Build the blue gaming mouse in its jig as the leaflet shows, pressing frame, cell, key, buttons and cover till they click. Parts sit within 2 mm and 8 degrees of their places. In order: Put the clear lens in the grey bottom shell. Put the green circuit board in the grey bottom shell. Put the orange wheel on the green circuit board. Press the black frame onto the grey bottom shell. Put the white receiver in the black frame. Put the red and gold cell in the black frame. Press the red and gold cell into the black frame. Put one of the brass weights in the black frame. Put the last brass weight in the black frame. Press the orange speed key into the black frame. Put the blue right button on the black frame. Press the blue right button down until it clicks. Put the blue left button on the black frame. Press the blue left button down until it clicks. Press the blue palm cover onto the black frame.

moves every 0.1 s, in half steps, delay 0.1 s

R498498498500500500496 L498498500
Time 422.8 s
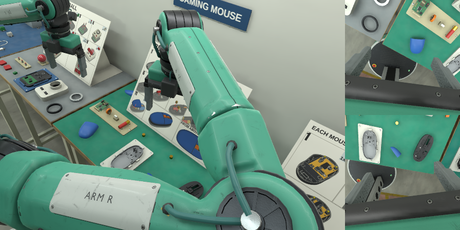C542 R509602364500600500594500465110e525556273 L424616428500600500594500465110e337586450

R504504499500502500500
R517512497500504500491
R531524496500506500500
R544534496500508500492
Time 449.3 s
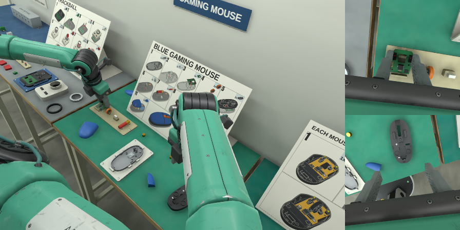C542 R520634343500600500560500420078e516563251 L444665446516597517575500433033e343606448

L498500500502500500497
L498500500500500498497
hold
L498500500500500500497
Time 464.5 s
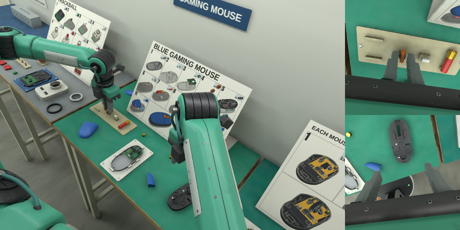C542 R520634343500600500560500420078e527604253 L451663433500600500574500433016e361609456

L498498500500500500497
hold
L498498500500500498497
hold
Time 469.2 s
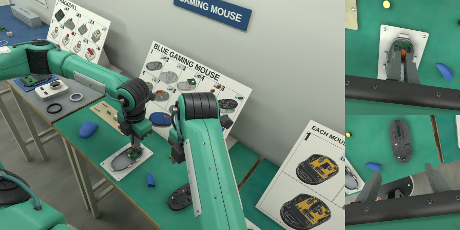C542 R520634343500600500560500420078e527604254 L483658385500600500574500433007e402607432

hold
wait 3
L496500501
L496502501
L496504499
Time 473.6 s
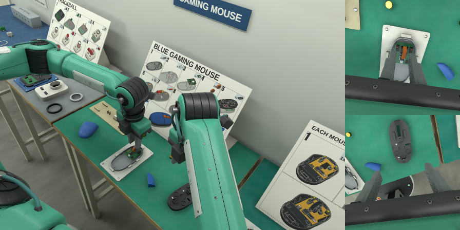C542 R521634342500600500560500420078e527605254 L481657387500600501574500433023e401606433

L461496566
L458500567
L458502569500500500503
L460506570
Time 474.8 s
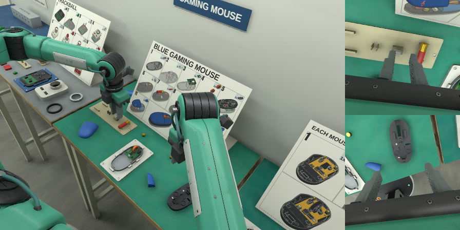C542 R520634343500600500560500420078e527604253 L460661425500600500574500433026e372607453

L493512503
L498508500
L498506500
hold
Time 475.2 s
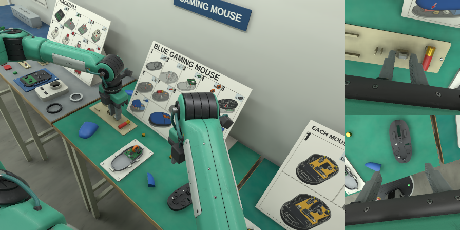C542 R520634343500600500560500420078e527604253 L459664426500600500574500433026e370608453

hold
hold
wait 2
R500512502
R503530505
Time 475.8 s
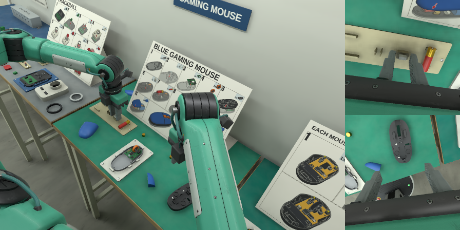C542 R520634343500600500560500420078e527605253 L459665426500600500574500433026e370609453

R505550507
R503564507500502500497
R502570509
R504568511
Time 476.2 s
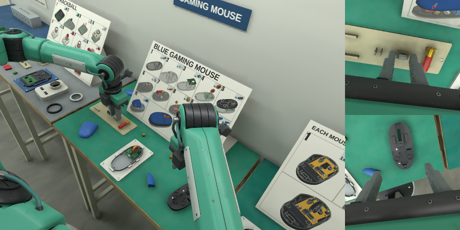C542 R522644344500600500560500420075e527606253 L459665426500600500574500433026e370609453

R506566509
R505562507
R502552502
R502542500
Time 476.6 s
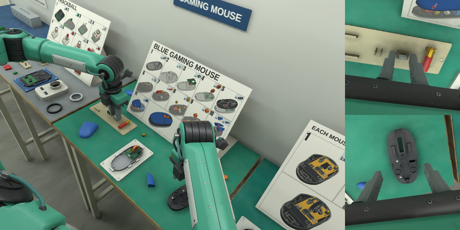C542 R523658346499600500559500419075e526610253 L459665426500600500574500433026e370609453

R502534498
R502528498
R500520498
R498510500
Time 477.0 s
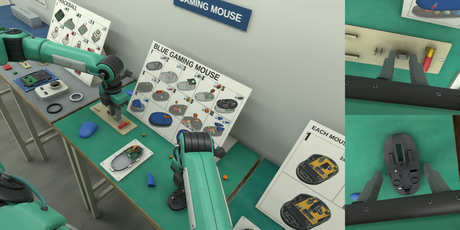C542 R524666346500600500559500419075e526611253 L459665426500600500574500433026e370609453

R498502500
hold
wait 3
R498498498
R498500498500500500492
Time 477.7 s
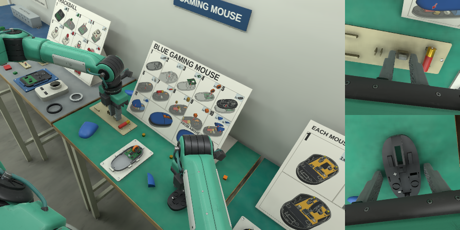C542 R524668346500600500559500419075e526612253 L459665426500600500574500433026e370609453

R498498498
hold
hold
R498498500
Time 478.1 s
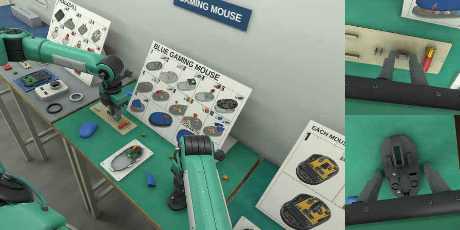C542 R524668346500600500559500419075e526611252 L459665426500600500574500433026e370609453

hold
R498498500500500500492
hold
R498498500500500500492
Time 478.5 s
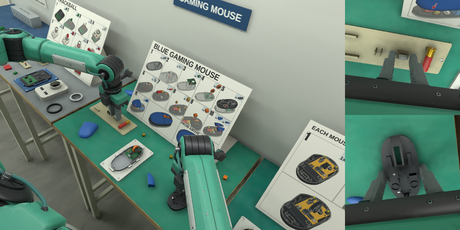C542 R524668346499600500559500419059e526611253 L459665426500600500574500433026e370609453

hold
R498498500500500498492
hold
hold
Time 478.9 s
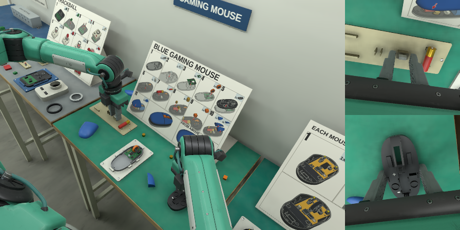C542 R524668346500600500559500419058e526612253 L459665426500600500574500433026e370609453

R498498500500500500500
hold
R498496500
R498490500
R498480500
R498470500
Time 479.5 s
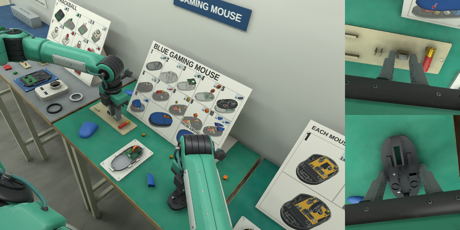C542 R525667346500600500559500419058e526611253 L459665426500600500574500433026e370609453

R493464505
R486462511
R476462520
R468462526
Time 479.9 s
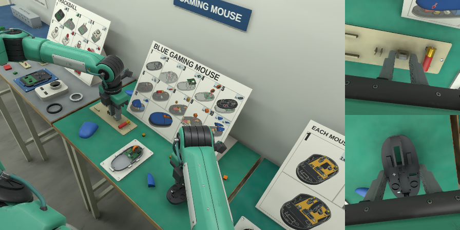C542 R523660347500600500559500419058e526611254 L459665426500600500574500433026e370609453

R457470530500498500500
R444482536500494500500
R433492540500490500500
R428496543500488500500e510530571
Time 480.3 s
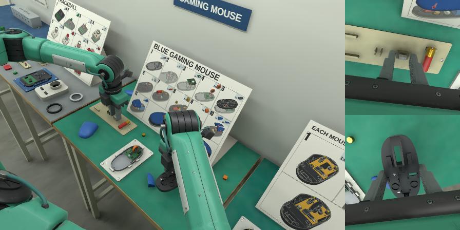C542 R513655354500600500561500421058e528618263 L459665426500600500574500433026e370609453

R426496543500490500500e512512572
R427496541500490502500e513504570
R429496539500488502500e508506573
R433496540500488502500e508498573
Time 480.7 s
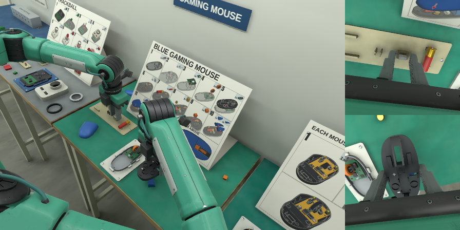C542 R499655363500600500568500426058e531622277 L459665426500600500574500433026e370609453

R433496542502490500500e508488573
R429498541502490500500e505490576
R434500536500490500500e502494574
R447504530e500494561
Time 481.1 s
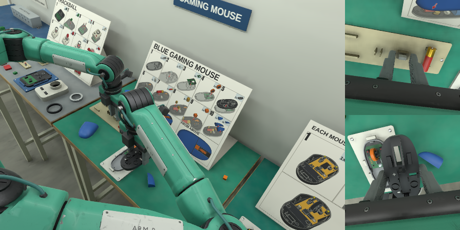C542 R485655372499600500573500432058e532620293 L459665426500600500574500433026e370609453

R462506527
R469506524
R476506518
R486510511
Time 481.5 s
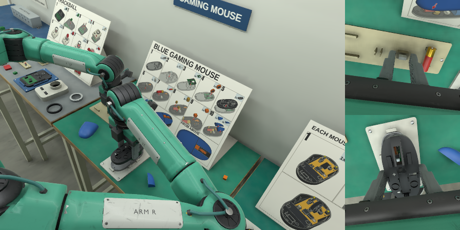C542 R477656377499600499574500433058e531620304 L459665426500600500574500433026e370609453

R493512505
R496512499
R498510498
R500506500
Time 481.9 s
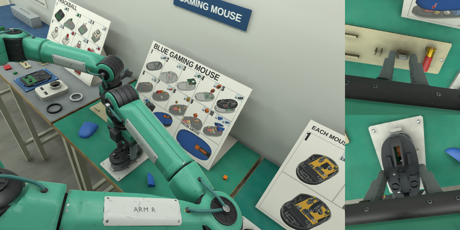C542 R476659378499600500574500433058e531622306 L459665426500600500574500433026e370609453

R500502500
R498500500
hold
hold
hold
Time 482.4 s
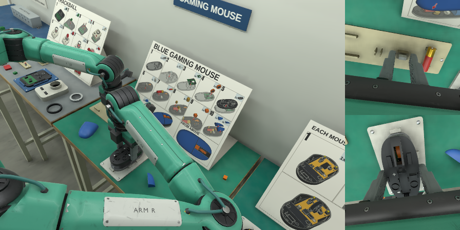C542 R476660378499600500574500433058e531623305 L459665426500600500574500433026e370609453

hold
R498500500500498500500
R498502500
R498504500
R498504500
R498504500
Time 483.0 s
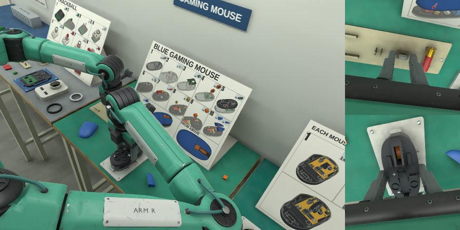C542 R476661378499600500575500434058e531623305 L459665426500600500574500433026e370609453

R498504498
R496504497
hold
hold
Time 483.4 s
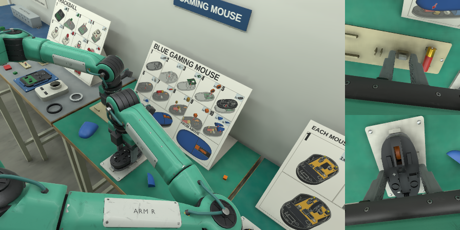C542 R476662378499600500575500434058e530623305 L459665426500600500574500433026e370609453

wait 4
R500502502
R500504502
R500506502
hold
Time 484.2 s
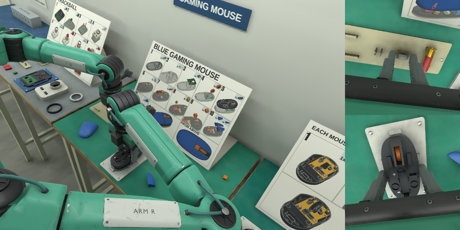C542 R477663379499600500575500434058e530624305 L459665426500600500574500433026e370609453

hold
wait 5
R496500499
hold
R496500499
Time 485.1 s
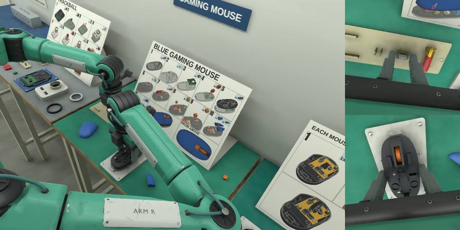C542 R477664379499600500575500434058e530624305 L459665426500600500574500433026e370609453

R496500499
hold
R498500500
R498502500
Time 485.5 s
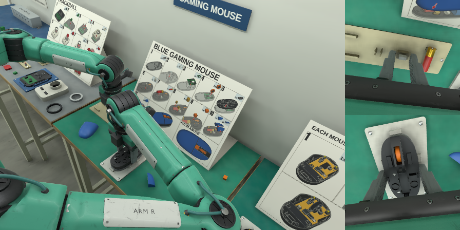C542 R476664379499600500575500434058e530624305 L459665426500600500574500433026e370609453

hold
hold
R496498499
hold
